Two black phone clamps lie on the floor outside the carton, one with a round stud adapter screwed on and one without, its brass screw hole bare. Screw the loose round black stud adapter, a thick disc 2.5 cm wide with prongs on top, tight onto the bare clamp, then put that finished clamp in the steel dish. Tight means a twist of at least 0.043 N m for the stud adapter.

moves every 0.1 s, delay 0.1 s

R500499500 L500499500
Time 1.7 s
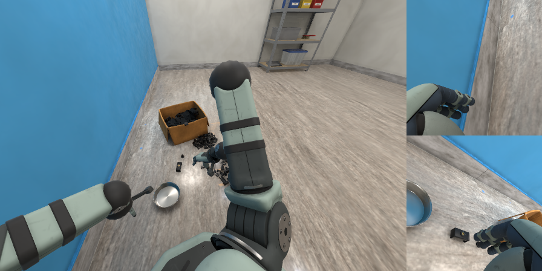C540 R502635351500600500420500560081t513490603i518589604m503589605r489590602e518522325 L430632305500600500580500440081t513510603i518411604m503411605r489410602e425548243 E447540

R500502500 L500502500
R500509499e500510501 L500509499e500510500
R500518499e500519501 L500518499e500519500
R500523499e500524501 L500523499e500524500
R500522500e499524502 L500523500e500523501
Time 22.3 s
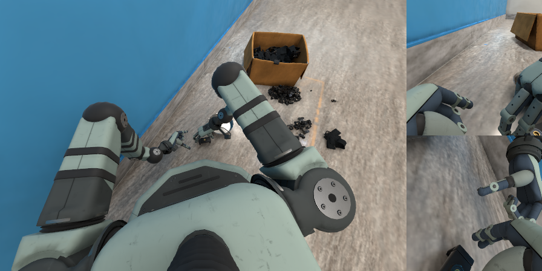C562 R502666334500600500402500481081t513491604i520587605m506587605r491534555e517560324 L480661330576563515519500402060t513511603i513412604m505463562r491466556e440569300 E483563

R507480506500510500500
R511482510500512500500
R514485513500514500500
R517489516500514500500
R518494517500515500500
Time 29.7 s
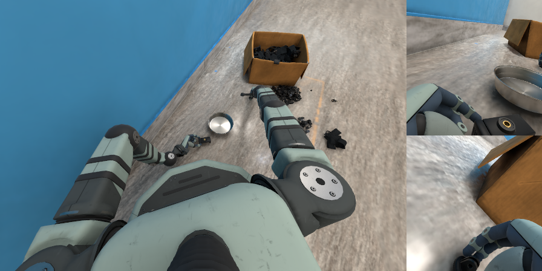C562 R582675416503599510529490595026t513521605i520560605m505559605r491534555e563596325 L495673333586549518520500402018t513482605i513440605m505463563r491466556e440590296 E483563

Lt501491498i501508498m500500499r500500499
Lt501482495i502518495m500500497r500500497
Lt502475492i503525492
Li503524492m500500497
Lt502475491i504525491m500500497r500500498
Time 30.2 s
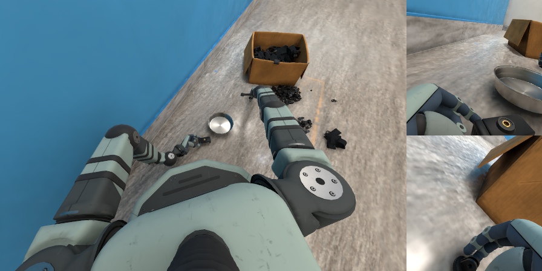C562 R582675416503599510529490595031t512518605i520561605m505560605r491534555e563596326 L495673333586549518520500402015t513480604i512441605m505463560r491466553e440590296 E483563

R499498499500502500500 Lr500500498
R500497500500504500500 Lm500500497r500500498
R500496500500505500500
R500496499500506500500 Lm500500497r500500498
R499495500500507500500
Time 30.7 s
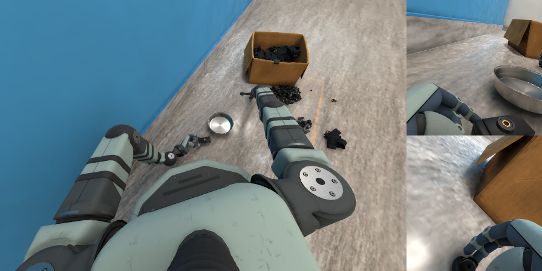C562 R582674416503599509536490593031t512517605i520561605m505560605r491534555e561595326 L495673333586549518520500402015t513480604i512441605m505463556r491466550e440590296 E483563

R500496500500507500500
R500496500500507500500 Lm500499498r500499498
R500495500500507500500
R500496500500506500500
R500496500500505500500
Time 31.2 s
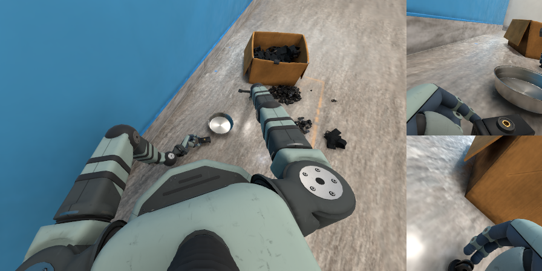C562 R582673417504600509547490588031t512517605i520561605m505560605r491534555e559598325 L495673333586549518520500402015t513480604i512441605m505462553r491465548e440590296 E483563

R500497499500503499500e502503498 Lt501476492r500499499
hold
hold
hold
R500499499t500503500i500499500m500499500
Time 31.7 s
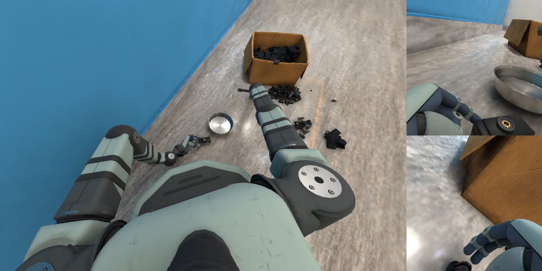C562 R582673417505600508549490587031t512517605i520561605m505560605r491534555e560599325 L495673333586549518520500402015t512480604i512442605m505462553r491464547e440590296 E483563

Rt500506500i500496500m500496500e499498501
hold
Rt500505500i500496500m500495500
Rt500504500i500496500m500496500
Rt500504500i500496500m500496500
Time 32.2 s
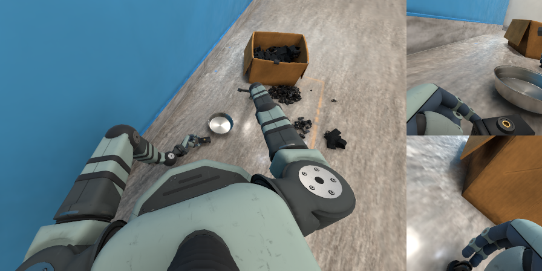C562 R582673417505600508549490587020t512524605i520557605m505556605r491534555e560598325 L495673333586549518520500402015t512480604i512442605m505462553r491464547e440590296 E483563

Rt500504500i500496500m500495500
Rt500505500i500496500m500495500
Rt500505500i500496500m500495500
Rt500505500i500496500m500495500
Ri500495500m500495500
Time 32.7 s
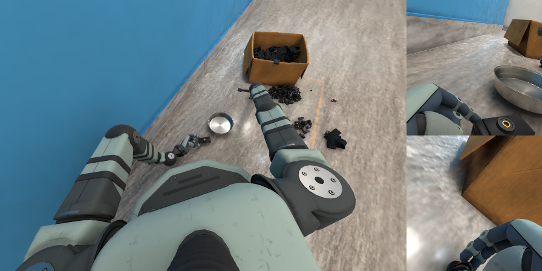C562 R582673417505600508549490587007t513530605i520550605m505549605r491534555e560598325 L495673333586549518520500402015t512480604i512442605m505462553r491464547e440590296 E483563

Rt500500499i500497500m500501500
Rt500506498i500499499m500498499
Rt501511496i499498498m500496497r500500498
Rt501513496i499497498m500495497
Rt501511497r500500498
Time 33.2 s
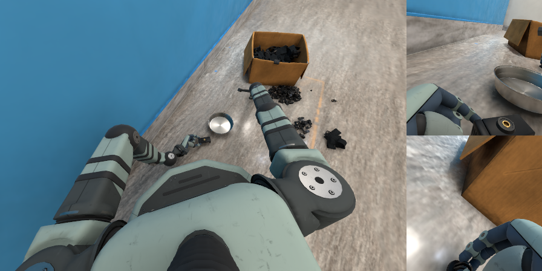C562 R582673417505600508549490587005t513531604i520549605m506548605r491534554e560598325 L495673333586549518520500402015t512480604i512442605m505462553r491464547e440590296 E483563

Rr500500498
Rm499495498r500500498
Rr500500498
hold
Rt501510496i499495499m500494498r500500498
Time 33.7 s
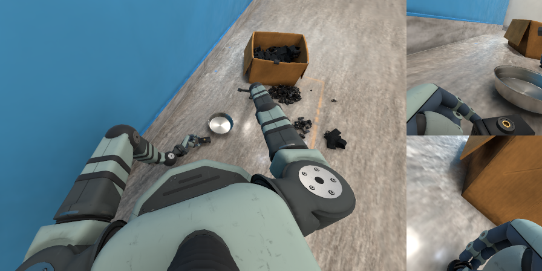C562 R582673417505600508549490587005t513532605i520549605m505548605r491534551e560598325 L495673333586549518520500402015t512480604i512442605m505462553r491464547e440590296 E483563

R500495500500499500500t501513495i499494498m500493497r500501498
R500489499500498500500t501514495i499493498r500501498
R499485498500494500500r500501498
R499483497500490500500r500501498
R500485496500487500500
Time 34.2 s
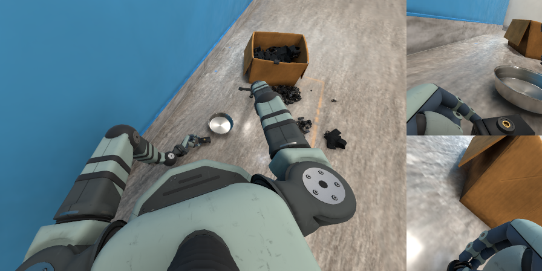C562 R582669417505600509543490590004t513532604i520549605m505548605r491535548e556589329 L495673333586549518520500402015t512480604i512442605m505462553r491464547e440590296 E483563

R499484495499484501500
R498484493498482501500
R496483490498481500500
R493483487498481500500
R491483484498481501500
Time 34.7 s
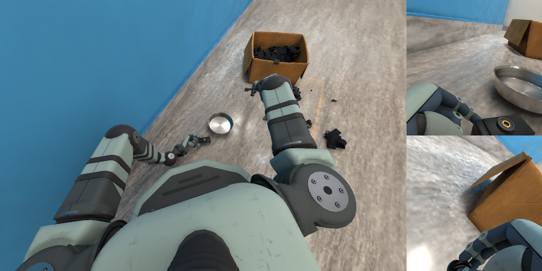C562 R580660412501600507511493599004t513532604i520549605m505548605r491536547e556573332 L495673333586549518520500402015t512480604i512442605m505462553r491464547e440590296 E483563

R490485482498482501500
R489487481498482500500
R487491479497481500500
R486493478497481500500
R483495476498482500500
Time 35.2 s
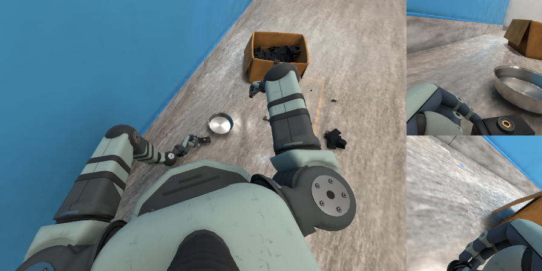C562 R574655402499600503478497597004t513532604i520549605m505548605r491536547e555565332 L495673333586549518520500402015t512480604i512442605m505462553r491464547e440590296 E483563

R481495475498482499500
R478496472498481499500
R476496470498481500500
R474496468499482500500
R473497466499482500500
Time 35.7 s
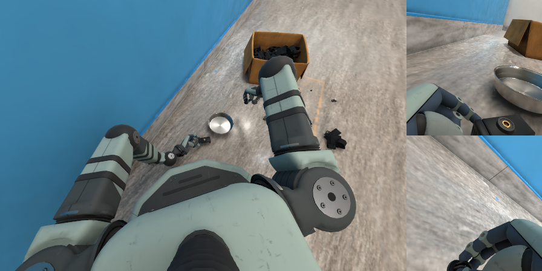C562 R562653387500600500447500585004t513532604i520549605m505548605r491536547e548560332 L495673333586549518520500402015t512480604i512442605m505462553r491464547e440590296 E483563

R472497466499481500500
R471497466499481500500
R471497467500481500500
R471497467500482500500e487492497
R472498469500482500500e493488497
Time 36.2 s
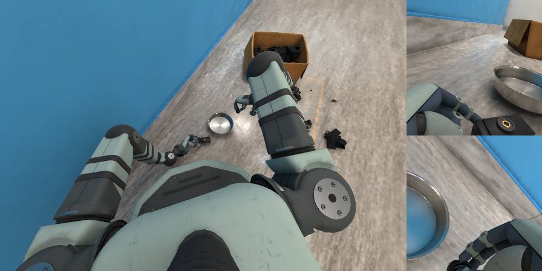C562 R549652371500600500424500565004t513532604i520549605m505548605r491536547e541558331 L495673333586549518520500402015t512480604i512442605m505462553r491464547e440590296 E483563

R472498470500481500500e497486497
R473499473499481500500e496489497
R473499476499481500500e495491497
R473499478500481500500
R473499478500481500500e490495497
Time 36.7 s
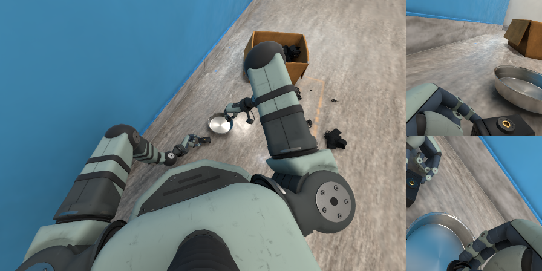C562 R533651356500600501406500533004t513532604i520549605m505548605r491536547e536550329 L495672333586549518520500402015t512479604i512442605m505462553r491464547e440589296 E483563

R474500478499482500500e491494497
R473499479500482500500
R473499479500482500500
R474499480500481500500
R475499482500481500500t501513495m499492496e486499495
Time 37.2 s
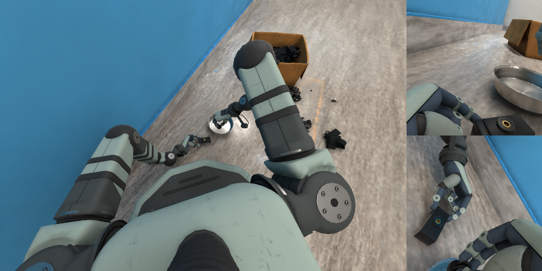C562 R521652346500600500400500504004t513532604i520549605m505548605r491536547e530549327 L495673333586549518520500402015t512479604i512442605m505462553r491464547e440590296 E483563

R476499483500482500500e490497496
R478499485499482500500
R480499488500481500500
R483500490500481500500t501509497i499496499m500495498e492502497
R485500491500482500500e497500498
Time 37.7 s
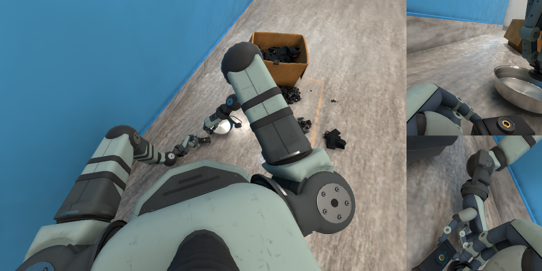C563 R509654335500600500406500466004t513532604i520549605m505548605r491536547e522550321 L495675331586548518521500402015t512479604i512442605m505462553r491464547e441592294 E483563

R487500493500482500500
R488500494500482500500i499495498
R489500495500485500500
R491500496500490500500e498502500
R495500497500495500500
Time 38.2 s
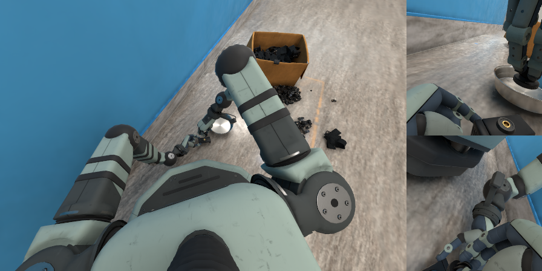C562 R503652335500600500418500442004t513532605i520549605m505548605r491536547e519549322 L495673333586549518520500402015t512479604i512442605m505462553r491464547e440590296 E483563

R498500499500498500500
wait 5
R501500500
hold
hold
hold
R500500500500497500500t499509497
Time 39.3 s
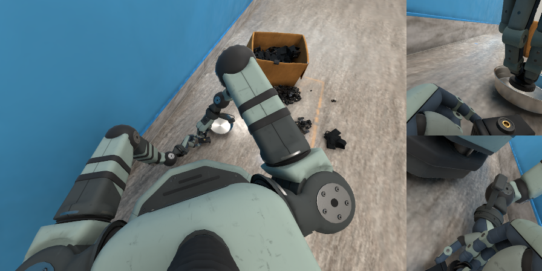C562 R502653334500600500419500441004t513532605i520549605m505548605r491536547e519550323 L495673333586549518520500402015t512479604i512442605m505462553r491464547e441590296 E483563

R501501500500493501500
R501503500500491501500
R501505501500490500500
R501507501500489500500
R501509500500488500500
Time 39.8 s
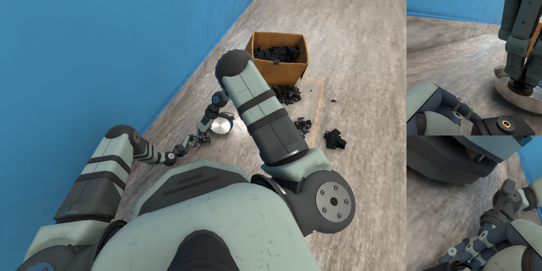C562 R503655335499600499430499429004t512532605i520549605m505548605r491536547e519554324 L495673333586549518520500402015t512479604i512442605m505462553r491464547e441590296 E483563

R501510500500488500500
R500510500500488501500
R500511500500488501500
R500511501500489500500
R500512500500491500500
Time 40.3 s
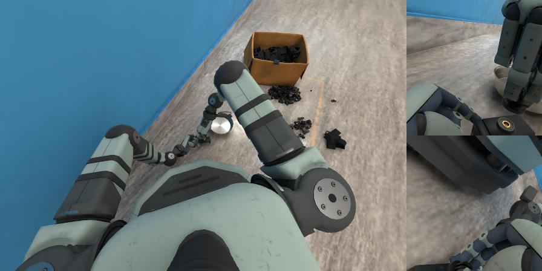C562 R503660335499600499445498416004t512532605i520549605m505548605r491536547e519560325 L495673333586549518520500402015t512479604i512442605m505462553r491464547e441590296 E483563

R500511500500492500500
R500507500
hold
hold
R500500499
R500501499
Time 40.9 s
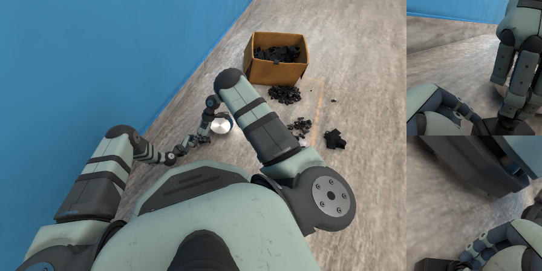C562 R503664335499600499453498412004t512532605i520549605m505548605r491536547e519565325 L495673333586549518520500402015t512479604i512442605m505462553r491464547e441590296 E483563

R501502499
hold
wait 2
R500500500
R500500500500501500500
R500500499500507500500
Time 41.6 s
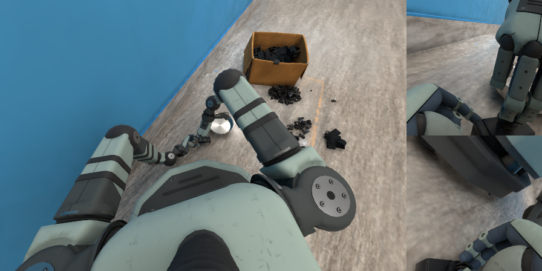C562 R503665335499600499452498412004t512532604i520549605m505548605r491536547e519566325 L495673333586549518520500402015t512479604i512442605m505462553r491464547e441590296 E483563

R500500499500514500500
R500500500500518500500t502509497
R500500500500519500500
R500500500500520500500
R500500499500520500500t501511496i499495498m500493497 Lt503476492
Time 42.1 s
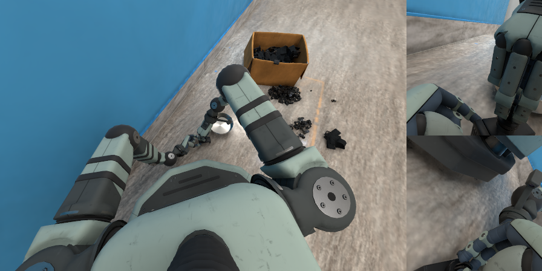C562 R503665335499600499428498430004t512532604i520549605m505548605r491536547e521562326 L495673333586548518520500402015t512479604i512442605m505462553r491464547e441590296 E483563

R501500499500519500500t501513495i499494498
R500500499501519500500m500492496
R500500499501519500500t502513495
R500500499500519500500
R500500499500519500500
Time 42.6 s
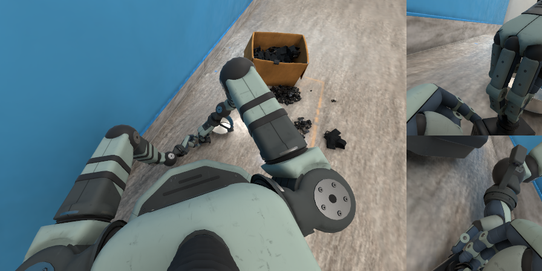C562 R503665334498600500409499459004t512532604i520549605m505548605r491536547e523558326 L495673333586549518520500402015t512480604i513442605m505462553r491464547e441590296 E483563

R500500500500519500500
R500500500500519500500
R500500499500519500500
R500500499500519500500
R500500499500518500500
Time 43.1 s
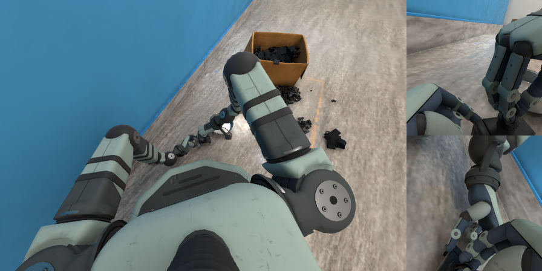C562 R503665334499600500401499489004t512532604i520549605m505548605r491536547e524555326 L495673333586549518520500402015t512480604i513442605m505462553r491464547e441590296 E483563

R500500500500518500500
R500500500500519500500
R500500499500519500500
R500500499501519500500
R500500500501519500500
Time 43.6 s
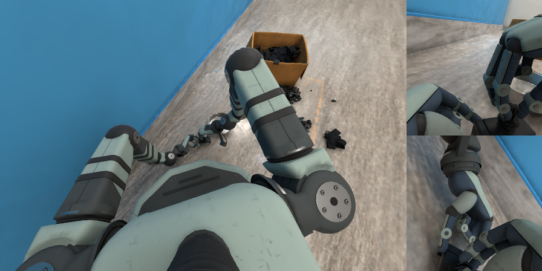C562 R503665334499600501404498526004t512532604i520549605m505548605r491536547e525552326 L495673333586549518520500402015t512480604i513442605m505462553r491464547e441590296 E483563

R499500500500519500500
R500500500500519500500
R500500499500519500500
R500500499500519500500
R499500500500518500500
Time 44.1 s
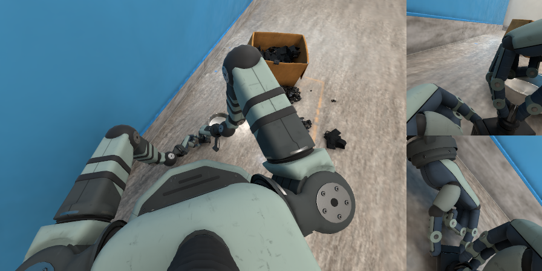C562 R503665334499600501416498555004t512532604i520549605m505548605r491536547e523551325 L495673333586549518520500402015t512480604i513442605m505462553r491464547e441590296 E483563

R499500500500511500500
hold
R500500499
hold
Rt502510497i499495498m499494497
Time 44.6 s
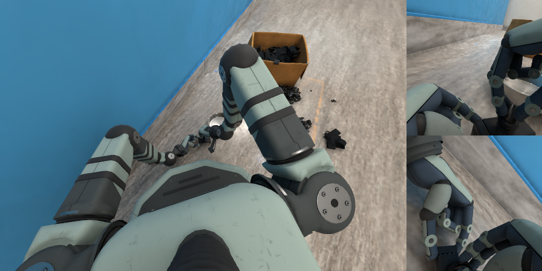C562 R502665334499600501424498565004t512532604i520549605m505548605r491536547e521550324 L495673333586549518520500402015t512480604i513442605m505462553r491464547e441590296 E483563

Rt501503499i500498499m500498499
Rt500499500i500501500m500501500
hold
Rt500499500i500501500m500501500
Ri500501500m500501500
R500500500t500497500i500503500m500503500
Rt500492500i500507500m500507500r500499502
Rt500490500i500509500m500509500r500498505
Ri500506500r500498506
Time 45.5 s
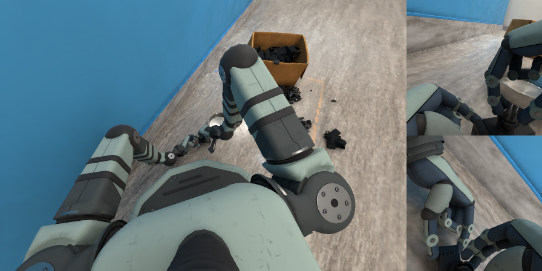C562 R502665334499600501424498565020t512524604i520557605m505556605r491535549e521550324 L495673333586549518520500402015t512480604i513442605m505462553r491464547e441590296 E483563

Ri500502500m500503500
Rr500500504
hold
R500500501500495499500
R500501501499487499500
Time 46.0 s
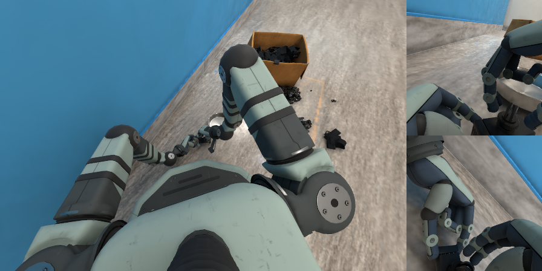C562 R502665334499600501423499563027t512520604i520559605m505559605r491534555e521550324 L495673333586549518520500402015t512480604i513442605m505462553r491464547e441590296 E483563

R501501500499472499500
R501500500499458499500
R500499501500450500500
R500499500500449501500
R501499500500449501500
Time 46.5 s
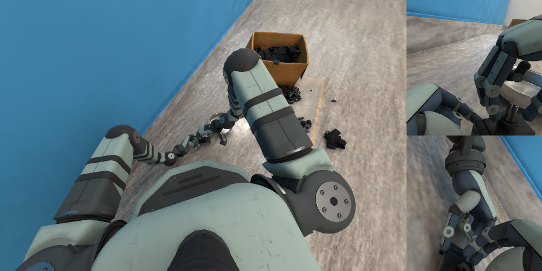C562 R502666335500600500400500497027t512520604i520559605m505559605r491534555e524554326 L495673333586549518520500402015t512480604i513442605m505462553r491464547e440590296 E483563

R501499499500449500500
R500499500500449500500
R500500500500452500500
R501500500500470499500
R500499499500488499500
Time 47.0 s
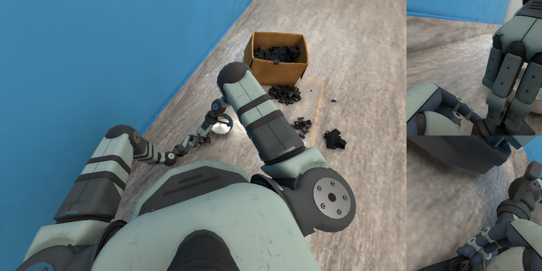C562 R503666335499600500432500427027t512520604i520559605m505559605r491534555e521561326 L495673333586549518520500402015t512480604i513442605m505462553r491464547e441590296 E483563

hold
hold
R500500499500501500500t501502500i500499500m500498500
R499500499t501505500i500496500m500495500
Rm500495500
Rt500505500i500496500m500495500
